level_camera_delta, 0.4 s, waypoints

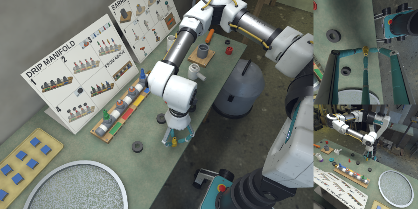R 72 784 384, 0 100 0, 29 0 -96, 27, tips 0 -19 199, 17 10 199, -17 10 200. Base. Camera 827, 1 82 57, 100 -1 0

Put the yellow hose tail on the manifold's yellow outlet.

R500501501500503500492t500504500i496497500m505498500 B500500500
